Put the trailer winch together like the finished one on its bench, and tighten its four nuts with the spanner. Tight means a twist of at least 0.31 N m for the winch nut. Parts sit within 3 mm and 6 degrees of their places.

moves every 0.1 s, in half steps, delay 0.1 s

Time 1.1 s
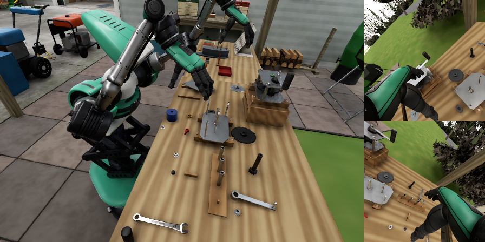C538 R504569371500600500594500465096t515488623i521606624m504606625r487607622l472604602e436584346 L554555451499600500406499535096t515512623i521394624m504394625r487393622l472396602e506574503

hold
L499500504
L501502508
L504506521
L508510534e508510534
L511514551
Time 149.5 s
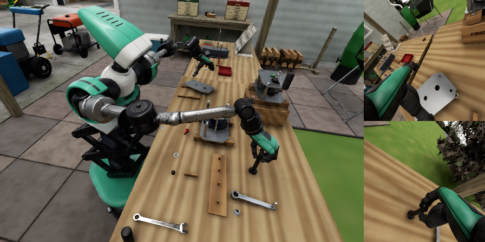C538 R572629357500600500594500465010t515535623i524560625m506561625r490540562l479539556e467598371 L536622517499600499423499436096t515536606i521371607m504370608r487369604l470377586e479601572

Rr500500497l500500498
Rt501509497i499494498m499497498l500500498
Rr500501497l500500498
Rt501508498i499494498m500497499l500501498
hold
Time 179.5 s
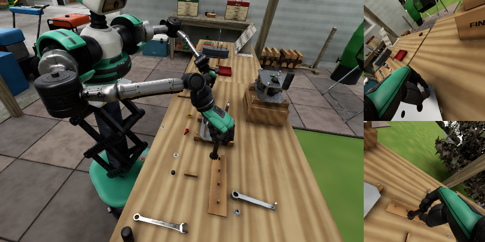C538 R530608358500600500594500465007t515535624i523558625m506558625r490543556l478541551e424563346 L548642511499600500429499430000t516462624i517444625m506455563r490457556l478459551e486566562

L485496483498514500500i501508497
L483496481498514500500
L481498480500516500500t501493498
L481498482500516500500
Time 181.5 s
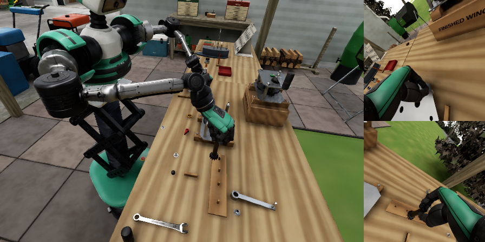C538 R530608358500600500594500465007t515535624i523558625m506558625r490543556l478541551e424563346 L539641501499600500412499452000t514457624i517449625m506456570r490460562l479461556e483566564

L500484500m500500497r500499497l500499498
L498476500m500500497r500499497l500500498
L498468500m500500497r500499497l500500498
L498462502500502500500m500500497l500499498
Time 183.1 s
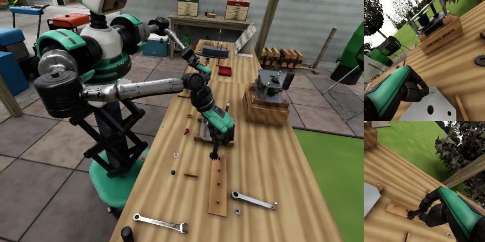C538 R530608358500600500594500465007t515536624i524558625m506559625r490543556l478541551e424563346 L538633505511599497401511500000t514457624i517449625m506455563r490457556l478458551e465569579

L495500507499530494500
L497502508497530493500
L499502508498530491500
L497502508499530492500
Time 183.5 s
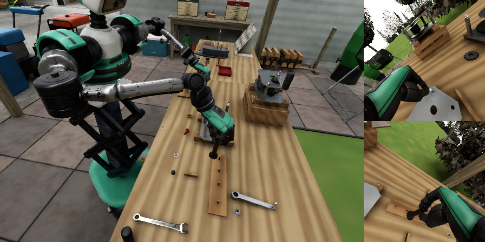C538 R530608358500600500594500465007t514536624i525557625m507559625r490543556l478541551e424563346 L538633506515599493404516524000t514457624i517449625m506455563r490457556l478458551e455571583

Rt504512496m499496499 L495500507499530494500e470510511
L497500508499530494500
L497502508499526494500
L499498506499522494500
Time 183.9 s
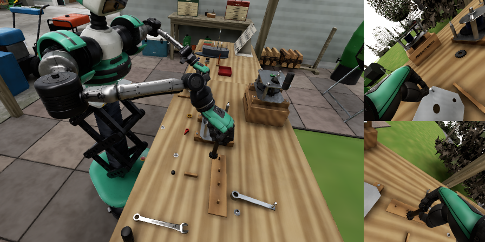C538 R530609358500600500594500465007t515536624i525557625m506559625r490543556l478541551e424564346 L537633507518598490411520541000t514457624i517449625m506455563r490457556l478458551e451572584

L497500506499516496500
L500498502498510498500
L500500502500506500500
hold
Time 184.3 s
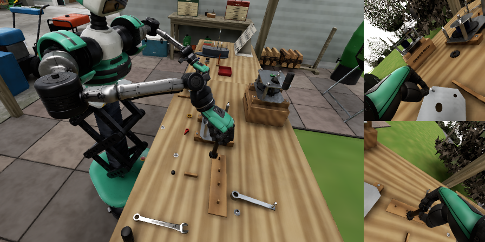C538 R530608358500600500594500465007t515536624i525557625m506559625r490543556l478541551e424564346 L537633508520597487418524552000t514457624i517449625m506455563r490457556l478458551e449572585

L500500500500500500500
hold
hold
hold
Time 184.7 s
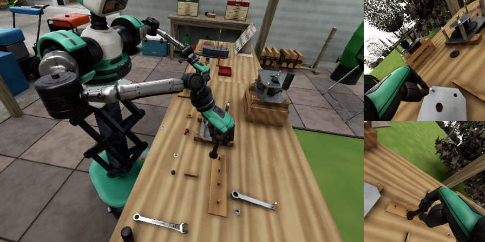C538 R530608358500600500594500465007t515536624i525557625m506559625r490543556l478541551e424564346 L537633508520597487418523552000t514457624i517449625m506455563r490457556l478458551e449572585

Lt503483493i502512496m500500501
Lt502497499i500498500m500504510r500500501
Lt501520504i501475504m499494540r500501502l500501501
Lt499543502i504458501m499460558r500502506
Lt501549499i504456499m501443548r500503506l500501504
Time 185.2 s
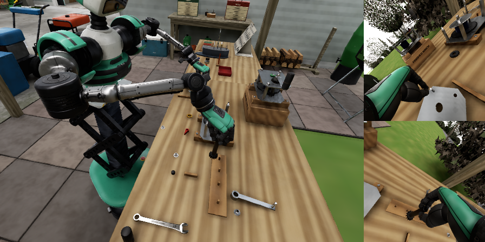C538 R530608358500600500594500465007t515536624i525557625m506559625r490543556l478541551e424564346 L537633508520597487418523552000t514460625i517443627m505459579r490458557l478458551e449572585

Li504473496m501451520r500501507l501502507
Lt501519496i503486497
Rt505512497i497490496 Li503493498m500487499r500500502l500500503
Lt500504499r500500501l500500502
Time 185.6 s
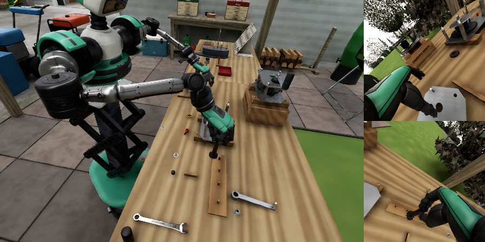C538 R530608358500600500594500465007t515536624i525557625m506559625r490543556l478541551e424564346 L537633508520597487418523552094t515508624i521398625m506401626r490460565l479461558e449572585

hold
Lt500499500i501501500m500501500
L498500500m500501500
Rt503513495m501498499 L498502500t500495501i500505501m500505500
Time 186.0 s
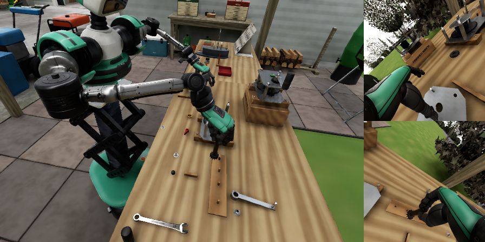C538 R530608358500600500594500465007t516535624i524558625m506558625r490543556l478541551e424564346 L537633508520597487418523552096t515512623i524395625m506394625r490460566l479461560e449572585

L498504502t500495501m500505500
L500506502t500492501i500507501m500510500
L500508500t500493500m500505500
L500510500t500490500i500509500m500508500
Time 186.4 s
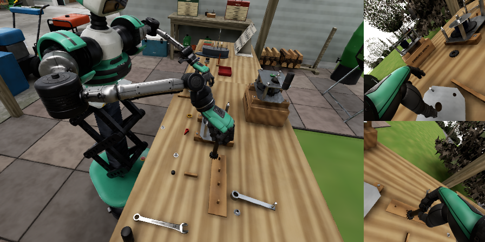C538 R530608358500600500594500465007t516536624i524558625m507558625r490543556l478541551e424564346 L537634508520597487418523552086t515504624i524403626m506403625r490460566l479461560e449572585

L500510500t500488500i500510500m500511500
L498512500t500487500i500510499m500512500
L498514500t500488500i500510500m500512500
L500514500t500496500i500506500m500505500
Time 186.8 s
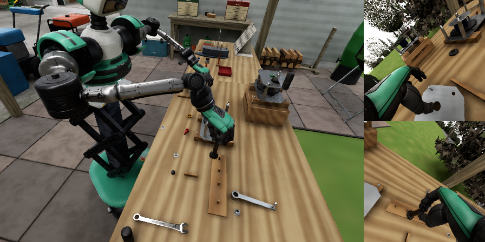C538 R530608358500600500594500465007t516536624i524558625m507558625r490543556l478541551e424564346 L537637508520597487418523552060t515490624i524415625m506416625r490460566l479461560e450572585

Rt502512496 L500516500t500497500i500505500m500505500
L500514500t500501500i500501500m500501500
L500510500t500493499i500504499m500504499r500500499l500500499
Lt500501500i500501500m500501500r500500501l501500500
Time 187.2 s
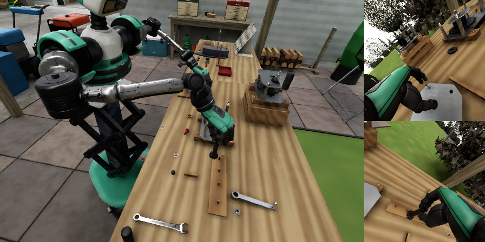C538 R530608358500600500594500465007t516536624i524558625m507558625r490543556l478541551e424564346 L537640508520597487418523552050t515486624i524420625m506421625r490460566l479461560e451572585

Lt500493500i500504500m500504500r500500499l500500499
Lt500501500i500501500m500500501r500500501l500500501
hold
Li500499500m500499500
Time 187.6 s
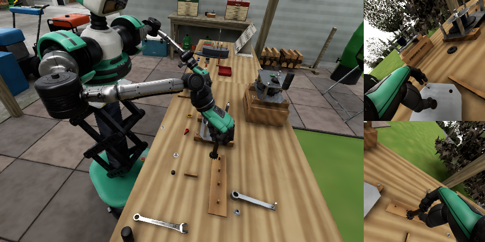C538 R530608358500600500594500465007t516536624i524558625m507558625r490543556l478541551e424564346 L537640508520597487418523552044t515482624i524423625m506424626r490460566l479461560e451572584

L500500502
hold
Ll500500499
L498500500
L498502500
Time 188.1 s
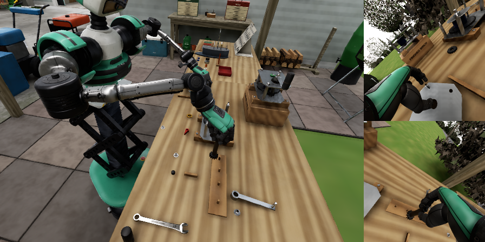C538 R530608358500600500594500465007t516536624i524558625m507558625r490543556l478541551e424564346 L537640508520597487418523552046t515484624i524423625m506423625r490460566l479461560e451572584

L500506500
L500508500
L500510500
L500510500
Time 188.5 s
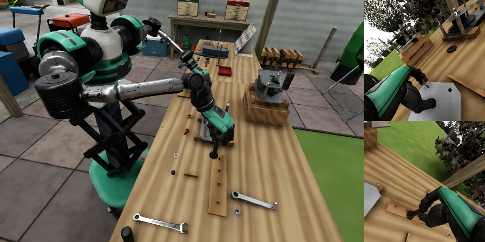C538 R530608358500600500594500465007t516536624i524558625m507558625r490543556l478541551e424564346 L537642508520597487418523552046t515484624i524423625m506423625r490460566l478461559e451572584

L500510500
L500510500
L500508502
L500506502
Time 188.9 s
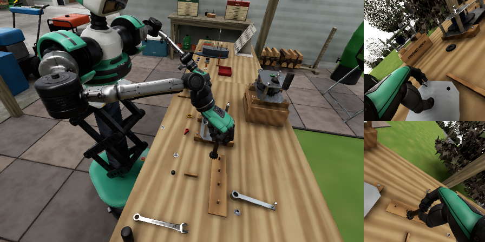C538 R530608358500600500594500465007t516536624i524558625m507558625r490543556l478541551e424564346 L537644508520597487418523552046t515484624i524423625m506423625r490460566l478461559e452572584

hold
L500502500
hold
hold
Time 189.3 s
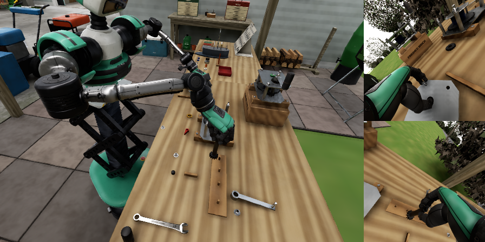C538 R530608358500600500594500465007t516536624i524558625m507558625r490543556l478541551e424564346 L537645508520597487418523552046t515484624i524423625m506423625r490460566l478461559e453572584

hold
Lt500499500m500501500
Lt500493500i500503500m500504499r500500498
Lt500498500i500501500m500501500r500500499
Lt501493499i500504500m500504499r500500499l500500499
Lt501489498i499506499m500505499r500500497l501500497
Lt501485497i499507499m500507498
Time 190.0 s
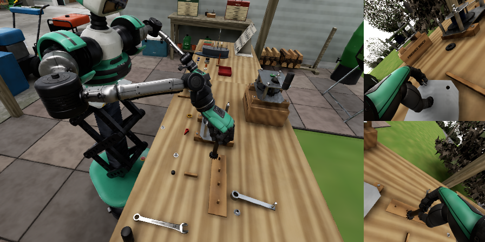C538 R530608358500600500594500465007t516536624i524558625m507558625r490543556l478541551e424564346 L537645508520597487418523552038t515479624i524426625m506427625r490460565l478461559e453572584

Li499506499r500500497l501499497
Lt501490498m500504499r500500497l501499498
Lt501487498i499506499m500505499l500500498
Lt501486497i499507499m500506499r500500497l500500498
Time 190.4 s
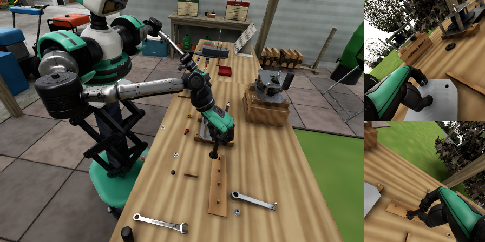C538 R530608358500600500594500465007t516536624i524558625m507558625r490543556l478541551e424564346 L537645508520597487418523552031t515476623i523429625m505431624r490460561l479460555e453572584

Lt501488498i499505500m501504500l500500498
Lt500490497i500503499m501503499r500499497l500499498
Lt500492498l500499498
Lt500488497i500505499m500507498
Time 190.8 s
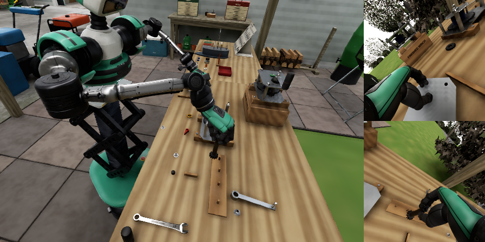C538 R530608358500600500594500465007t516536624i524558625m507558625r490543556l478541551e424564346 L537645508520597487418523552021t516470623i523434624m506433624r491459558l479460552e453572584

Lt500494499i500502500m500504500r499499499l500499499
Rt501512497 Lt500498500i500501501r499498500l500499500
Lt500498500
Lt500502501i500499501m500498501r500499500
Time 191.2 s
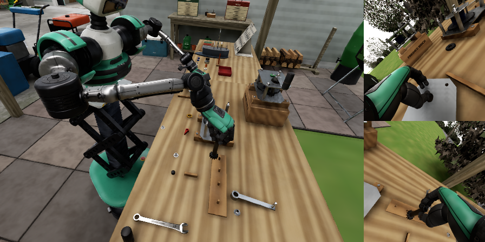C538 R530608358500600500594500465007t515535624i524557625m507558625r490543556l478541551e424564346 L537645508520597487418523552012t516464622i523437624m506438623r490458557l478458551e453572584

Lt499504501i500498500
Lt500500501i500501500m500501501
Rt503513496 Li500502500
Lt500498500m500502500
Lt500497500i500502500m500502500
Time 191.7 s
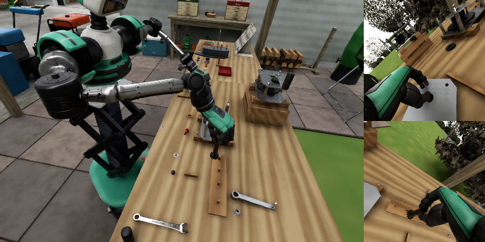C538 R530608358500600500594500465007t515536625i524557625m507559625r490543556l478541551e424564346 L537645508520597487418524552014t516466623i523437625m506437624r490458557l478458552e453572584

Li500502500m500502500
Li500502500m500502500
L500498500t500496499i500503500m500503500
L500494500t500494498i500503499m500504499
L502486500t500496498m500502499
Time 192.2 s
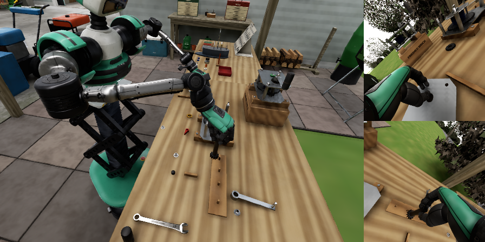C538 R530608358500600500594500465007t515536625i524557625m507559625r490543556l478541551e424564346 L537645508520597487418523552008t516463623i523440625m506441624r490458557l478458552e452572584

L502476500t499500500i500499500m500499500r500502502l501502502
L500470502500502500500t499508502i500494502m500493502r500502507l501503504
L495466503502506502500t499511503i501493502m500492502r500501505l500501504
L493472507506514503500t500510501i500493501m500492501r500500503l500501503
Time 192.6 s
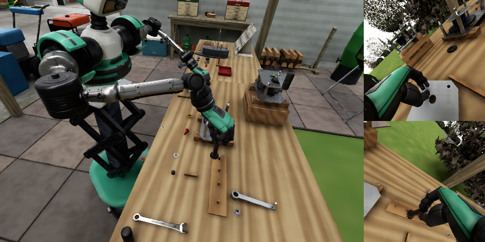C538 R530608358500600500594500465007t515536625i524557625m507559625r490543556l478541551e424564346 L537640508520597487418524553009t515464623i523440625m506440624r490459560l479460554e451572584

L490480512507522505500t500508500i500494500m500493500r500500502e487500504
Rt504513495e500494502 L489486516507526507500t500503500i500497500m500497500r500500502l500500502
L489490516509530508500t500507500i500494500m500494500r500500502l500500502e496500501
L489490516509530506500t500504500i500496500m500497500r500500502
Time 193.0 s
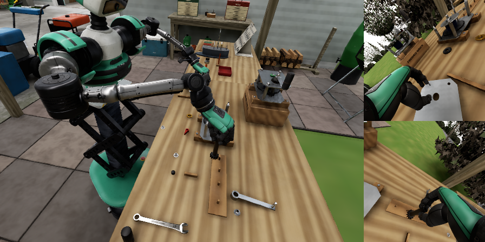C538 R530609358500600500594500465007t515536624i524557625m507559625r490543556l478541551e424564346 L535636510515598489425518564028t515475624i523432626m506431625r490460564l479461557e448571585

L485496516509530508500t500508500i500492500m500492500l500500502
L489486514509530508500t500503500i500497500m500497500
L487490516509532508500t500507500i500493500m500493500
L487490516509532508500t500503500i500497500m500497500
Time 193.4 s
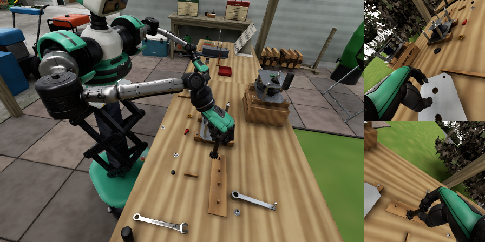C538 R530608358500600500594500465007t515536624i524557625m507559625r490543556l478541551e424564346 L532634514507600494442509581042t515481624i524424626m506424625r490460566l478461560e449571585

L487490516509530508500t500508500i500493500m500493500
L489492514509526508500t500503500i500497500m500498500
L492494511507522505500t500508500i500493500m500493500
L494496509506516503500t500503500i500497500m500497500
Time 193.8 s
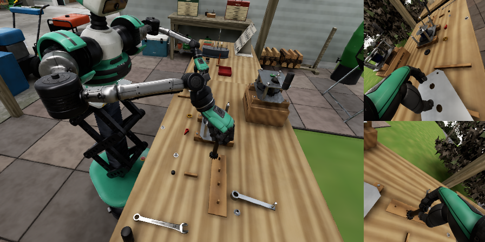C538 R530608358500600500594500465007t515536624i524557625m507559625r490543556l478541551e424564346 L529632517502600498458503590055t515488624i524418626m506418625r490460566l478461560e450571585

L495498505504510503500t500507500i500494500m500493500
L495498503
L498498502
hold
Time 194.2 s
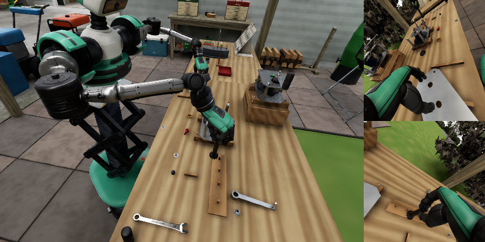C538 R530608358500600500594500465007t515536624i524557625m507559625r490543556l478541551e424564346 L528632519500600501465499594069t515495624i524412626m506411625r490460566l478461560e452571584

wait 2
Li500498500m500501500
Lt500504500i498494500m499513497
Lt501510500i495489500m499535481
Lt501514499i493487498m500540462
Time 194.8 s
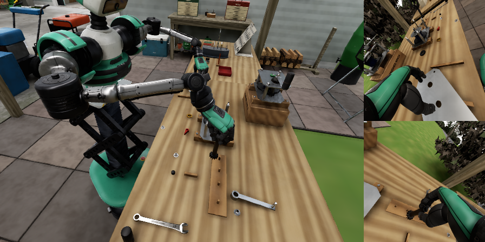C538 R530608358500600500594500465007t515536624i524557625m507559625r490543556l478541551e424564346 L528632519500600501465499594070t515498624i522407626m505420623r490460566l478461560e452571584

Lt500512499i494490498m501528459
hold
hold
Lm500501494
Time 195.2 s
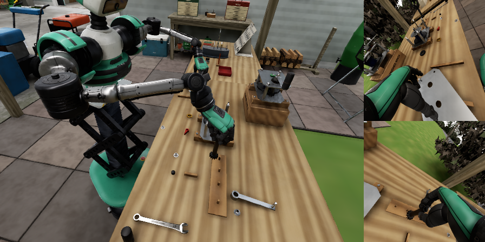C538 R530608358500600500594500465007t515536624i524557625m507559625r490543556l478541551e424564346 L528632519500600501465499594072t515512623i516394624m506456579r490460566l478461560e452571584

Lm500500495
Rt504512496m500496498
hold
hold
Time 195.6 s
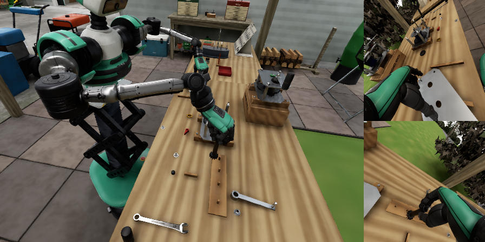C538 R530608358500600500594500465007t516535624i524557625m507558625r490543556l478541551e424564346 L528632519500600501465499594072t515512623i515394624m506456574r490460566l478461560e452571584

hold
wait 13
Rt502513496m500497499
hold
hold
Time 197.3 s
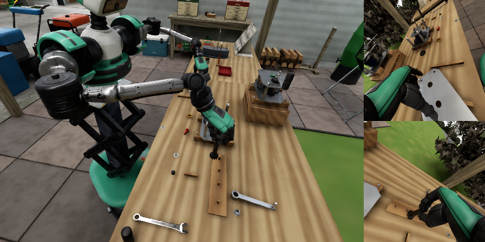C538 R530608358500600500594500465007t516535624i524557625m507558625r490543556l478541551e424564346 L528632519500600501465499594072t515512623i515394624m506456574r490460566l478461560e452571584

hold
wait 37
L500502500t501499501i500502501
L500504500t500496501i499504501
L500508500502500500500t500497501i500504501
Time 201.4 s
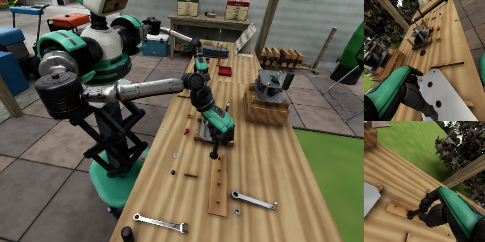C538 R530608358500600500594500465007t515535624i524557625m507558625r490543556l478541551e424564346 L528632519500600501465499594070t515511623i515395624m506456574r490460566l478461560e452571584

L500510498i500501500
L500514498504498499500t500495501i500502500
L500518498504496499500t500492500i500504499
L500520498504496499500t500494501i500502500
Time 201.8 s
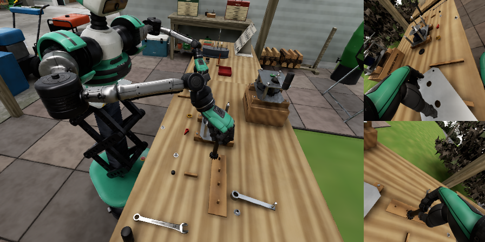C538 R530608358500600500594500465007t515535624i524557625m507558625r490543556l478541551e424564346 L528635519500600503464497593060t515506625i515404627m506456574r490460566l478461560e453570584

L500522498504496499500t500497501m500500499r500500499l501500499
L500522498504496499500t500499500i500498499m500500501r500500501l501500500
L502520498504498499500t500494499i500504499m500500501r500500501
L502516498504498499500t500493499i500509499
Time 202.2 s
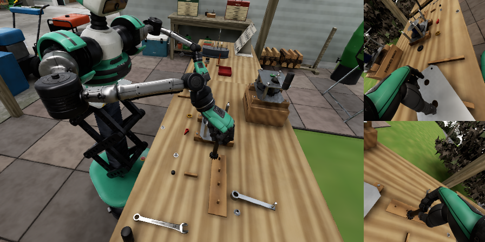C538 R530608358500600500594500465007t515535624i524557625m507558625r490543556l478541551e424564346 L529640518501600506461494592053t515499625i515406626m506456575r490460566l479461560e454570583

L500512500504498499500t500492499i500511500
Rt504513496 L498508500t500499500i500502500m500500499
L500506500t500493500i500507500m500500498r500500498l500500499
L500502500t500496500i500503500m500500499r500500499l499500500
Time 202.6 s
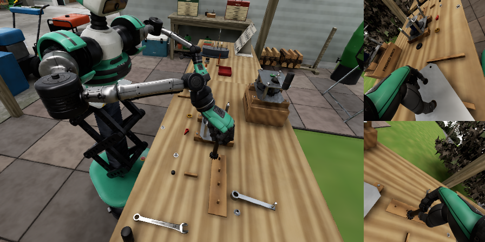C538 R530608358500600500594500465007t516535624i524557625m507558625r490543556l478541551e424564346 L529642518501600508461493592042t515493625i515415625m506456574r490460566l479461559e455570583

hold
Lt500498500i500504500
Lt500491499i500511499m500500498r500500499l501500498
Lt500499500i500501500m500500501r500500501l501500500
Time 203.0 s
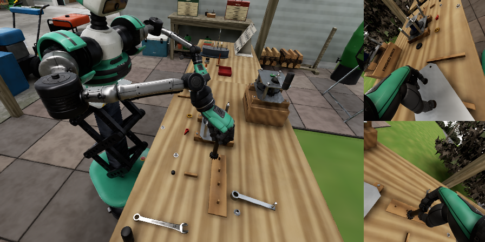C538 R530608358500600500594500465007t516535624i524557625m507558625r490543556l478541551e424564346 L529642518501600508461493592035t515488624i515421625m506456573r490460565l478461560e455570583

Lt500502500i500495500
hold
hold
Lt500502500i500498500
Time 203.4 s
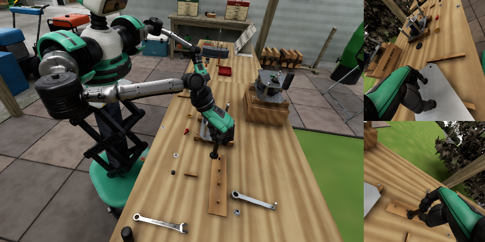C538 R530608358500600500594500465007t516535624i524557625m507558625r490543556l478541551e424564346 L529642518501600508461493592036t515488624i515418625m506456574r490460566l479461560e455570583

L498500502t500502500i500498500
L497502504
hold
L500504502
L500506500
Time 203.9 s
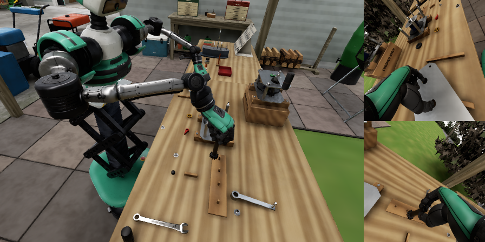C538 R530608358500600500594500465007t516535624i524557625m507558625r490543556l478541551e424564346 L529643519501600508461493592038t515490624i515417625m506456574r490460566l479461560e455570583

L500510500
L500510502
L500508502
L500506502
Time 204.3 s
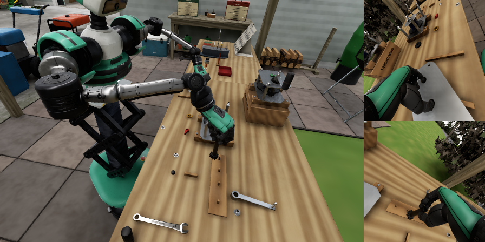C538 R530608358500600500594500465007t516535624i524557625m507558625r490543556l478541551e424564346 L529644519501600508461493592038t515490624i515417625m506456574r490460566l479461560e455571583

L500506502t500499500i500501500
L500506500t500494500i500506500m500500499r500500499l500500499
L500506500t501489499i501511499m500500497r500500497l500500498
L500504500t500501500i500499500m501500500r500501500l500500501
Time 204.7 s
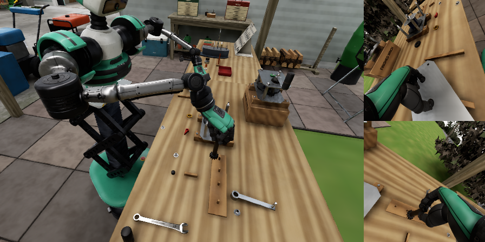C538 R530608358500600500594500465007t516535624i524557625m507558625r490543556l478541551e424564346 L529646519501600508461493592030t515484624i515422625m506456573r490460565l479461559e456571583

L500504502m500500501r500500501l500500501
L498504500t499505500
L498504500t500502500
Lt500502500
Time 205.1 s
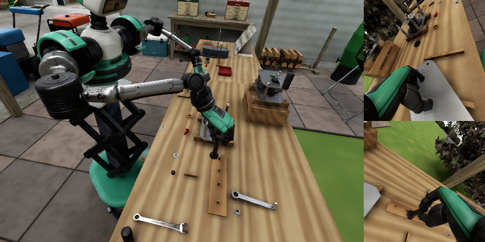C538 R530608358500600500594500465007t516535624i524557625m507558625r490543556l478541551e424564346 L529647519501600508461493592035t515487624i515418625m506456574r490460566l479461560e456571583

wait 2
Lt501502500
Lt501498500i500502500
L500498502498500500500t501489499i501511499m500500499r500500499l500500499
L500498502496500499500t501480497i501520497m500500497r500500497l500500497
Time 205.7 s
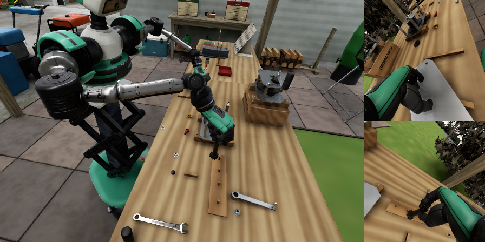C538 R530608358500600500594500465007t516535624i524557625m507558625r490543556l478541551e424564346 L529647519501600508461493592035t515487624i515418625m506456574r490460566l479461560e456571583

Rt502513495 L502500500494500501500t500501500i500499500m500500501r500500501l500500501
L500500500494500501500t500504501i499495501l500500501
L500498500494500501500t500504501m500500502r500500502
L500498500494500501500t501503500
